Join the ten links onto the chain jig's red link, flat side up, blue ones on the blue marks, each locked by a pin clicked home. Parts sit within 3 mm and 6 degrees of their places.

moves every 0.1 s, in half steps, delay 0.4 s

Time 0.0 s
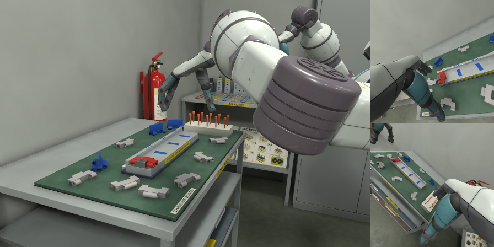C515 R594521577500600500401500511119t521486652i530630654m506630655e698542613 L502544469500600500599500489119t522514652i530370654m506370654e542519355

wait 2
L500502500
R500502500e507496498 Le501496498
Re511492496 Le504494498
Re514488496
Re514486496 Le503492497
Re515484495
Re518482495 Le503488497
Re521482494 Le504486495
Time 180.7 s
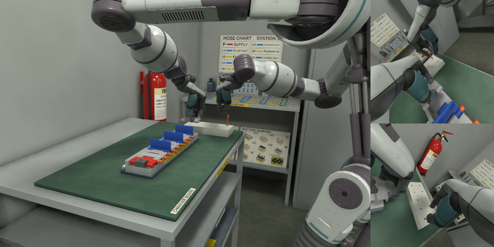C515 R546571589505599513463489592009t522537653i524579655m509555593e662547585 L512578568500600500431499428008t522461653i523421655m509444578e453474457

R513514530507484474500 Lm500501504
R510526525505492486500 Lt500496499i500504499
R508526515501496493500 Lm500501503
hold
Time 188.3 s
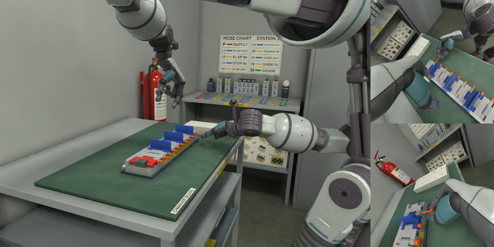C515 R523592553415542531543523587000t521543653i524571656m509556579e668586523 L482553539471591471435459436045t521487654i521397655m508445593e452451438

R504502498t500493500i499509499m500500502
R518502492i499508500m500499509
R543500482t500497500m500499506
R547500480m500499509e548494494
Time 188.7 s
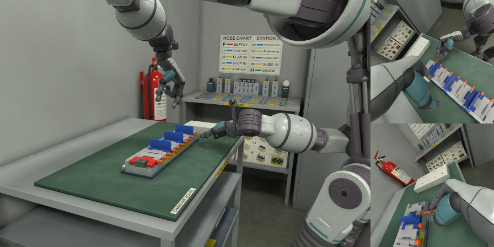C515 R523592553415542531543523587003t522541653i524573655m509556579e667586523 L482553539471591471435459436045t521487654i521397655m508445593e452451438

R528498490t500500501m500500507
hold
R497502500
hold
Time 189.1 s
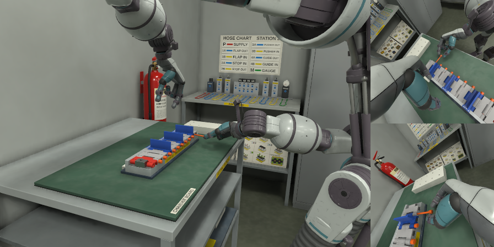C515 R529592551415543531543523587013t521535653i523581655m509554586e671585522 L481553539471591471435459436045t521487654i521397655m508445593e452451438

hold
hold
L501498498
hold
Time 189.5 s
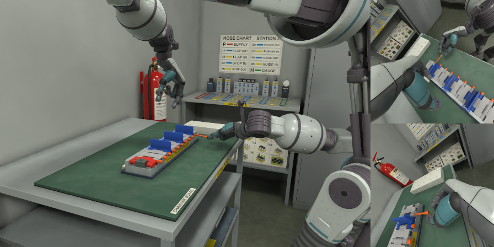C515 R531592550415542531543523587013t521535654i523581655m509554592e675585522 L482553539471591471435459436045t521487654i521397655m508445593e452451438

hold
hold
R507500498
R508500494
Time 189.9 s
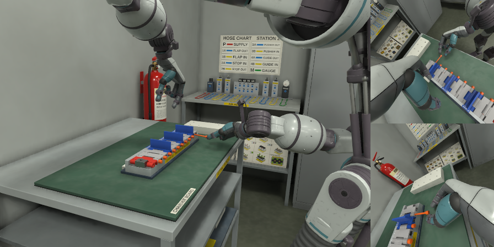C515 R531592550415542531543523587013t521535654i523581655m509554592e674585522 L482553539471591471435459436045t521487654i521397655m508445593e452451438

R503498481500494503500
R491496471500488503500
R486498477502488501500
R482498490
